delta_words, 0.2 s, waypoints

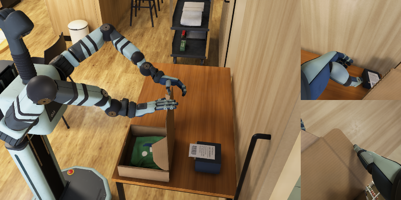R 19 774 805, 68 73 0, 73 -68 0, 25, tips 47 87 62, 22 121 82, 4 129 86, -15 122 82. L 98 827 1005, 30 43 -85, -94 -1 -34, 50, tips 13 -8 104, 17 -70 105, 4 -71 105, -11 -71 102. Base. Camera 1869, -3 65 76, 100 4 0

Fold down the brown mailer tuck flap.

R down 3 tipaway 0 open 1t500501501i500500500m500500500r500500500 L right 0 close 1t500500500i500500500m500500500r500500500 B500500500
